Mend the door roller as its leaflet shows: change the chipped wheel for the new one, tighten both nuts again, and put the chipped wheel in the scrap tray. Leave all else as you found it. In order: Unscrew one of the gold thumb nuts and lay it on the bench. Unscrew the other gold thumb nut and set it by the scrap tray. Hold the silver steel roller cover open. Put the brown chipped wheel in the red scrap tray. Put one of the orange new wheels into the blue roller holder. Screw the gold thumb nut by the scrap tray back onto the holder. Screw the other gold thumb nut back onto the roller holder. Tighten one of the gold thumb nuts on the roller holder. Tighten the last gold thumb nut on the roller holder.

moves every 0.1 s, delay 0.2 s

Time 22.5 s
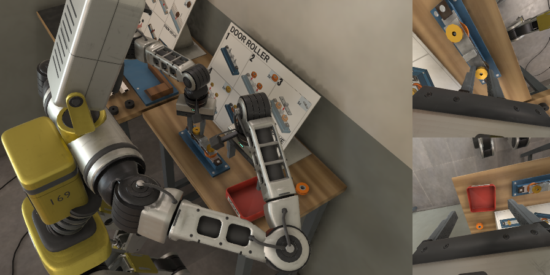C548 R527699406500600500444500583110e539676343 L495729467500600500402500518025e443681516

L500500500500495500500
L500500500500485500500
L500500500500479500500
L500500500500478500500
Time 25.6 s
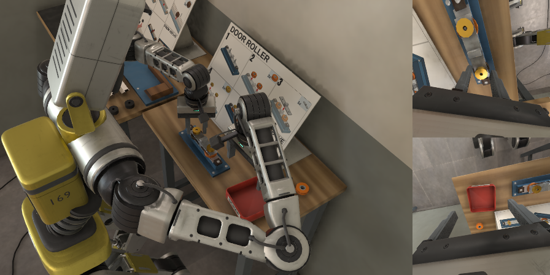C548 R527699406500600500444500583110e539676343 L495729467500600500400500503039e443682516

L500500500500531500500
L500500500500530500500
L500500500500530500500
L500500500500531500500
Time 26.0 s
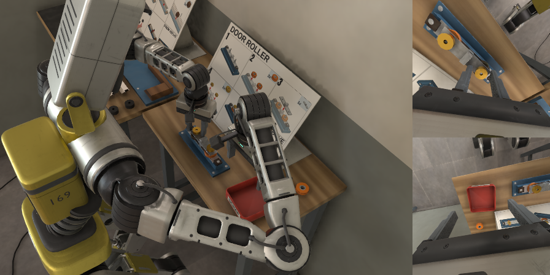C548 R527699406500600500444500583110e539676343 L495729467500600500412500547039e442681516

L500500500500531500500
L500500500500530500500
L500500500500530500500
L500500500500530500500
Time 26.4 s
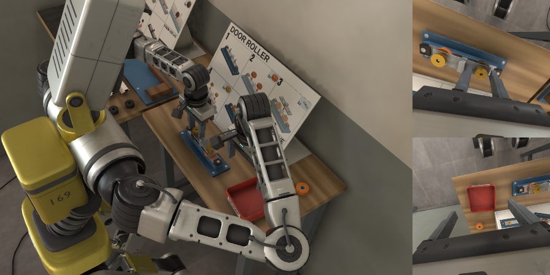C548 R527699406500600500444500583110e539676343 L495729467501600500443500582039e442680517

L500500500500530500500
L500500500500531500500
L500500500500531500500
L500500500500530500500
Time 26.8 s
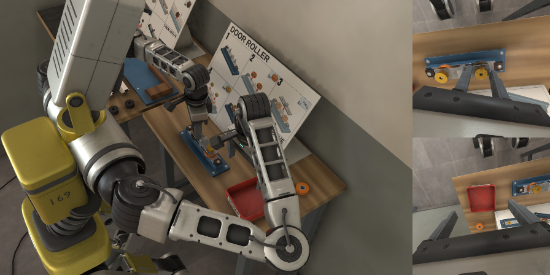C548 R527699406500600500444500583110e539676343 L495729467501600500491500600039e442679517

L500500500500530500500
L500500500500531500500
L500500500500531500500
L500500500500530500500
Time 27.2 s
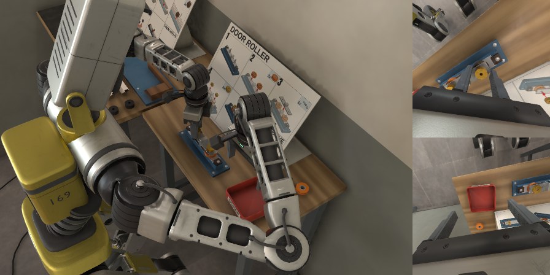C548 R527699406500600500444500583110e539676343 L495729467500600499531500595039e442679517

L500500500500530500500
L500500500500530500500
L500500500500530500500
L501500500500531500500
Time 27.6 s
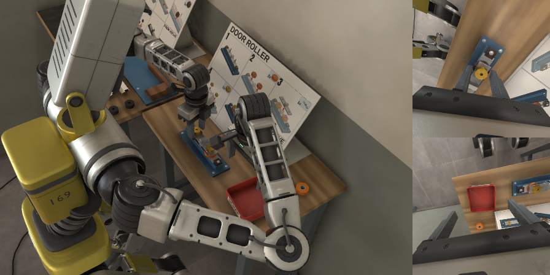C548 R527699406500600500444500583110e539676343 L495729467500600499570500571039e442678517

L501500500500524500500
L500500499500511500500
hold
L499500500
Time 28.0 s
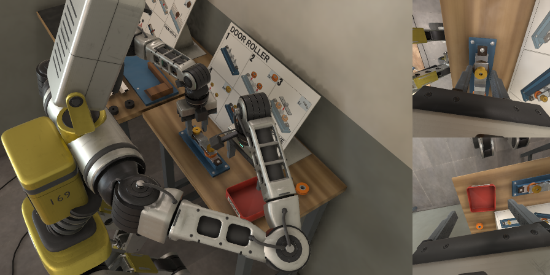C548 R527699406500600500444500583110e539676343 L495729467500600499594501534039e443678517

hold
hold
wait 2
L500500500500500500496
hold
